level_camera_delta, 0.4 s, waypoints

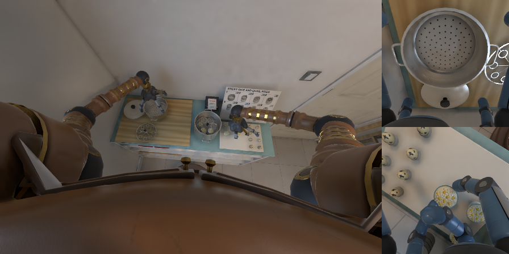R 379 965 361, 30 94 -17, -88 34 32, 96, tips 0 -141 158, 30 1 180, 0 -26 113, -31 0 180. L -309 907 612, 0 100 -1, 67 0 -74, 195, tips 0 124 169, 123 0 170, 0 -124 170, -124 0 170. Base. Camera 1050, 0 92 39, 100 0 0

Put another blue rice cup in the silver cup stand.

R478406505500494500499t500500500i489500495m500500500r510500496 L500500500500500500499t500500500i500500500m500500500r500500500 B500500500
